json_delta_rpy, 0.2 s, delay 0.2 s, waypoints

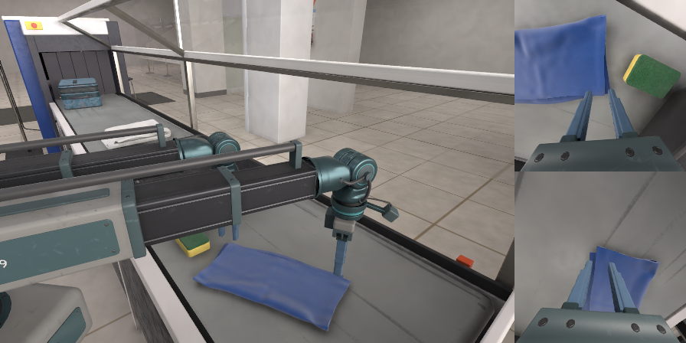R 387 -723 60, 0 0 -100, -96 28 0, 30. L 466 -449 60, 0 0 -100, 28 96 0, 30. Camera -139 -611 529, 90 13 -42, 13 -99 -1

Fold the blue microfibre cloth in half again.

{"right": {"position": {"x": -0.2, "y": -0.1, "z": -7.7}, "rotation": {"roll": -0.1, "pitch": -0.1, "yaw": 0.0}}, "left": {"position": {"x": -0.2, "y": -0.1, "z": -7.7}, "rotation": {"roll": 0.1, "pitch": 0.0, "yaw": -0.1}}}
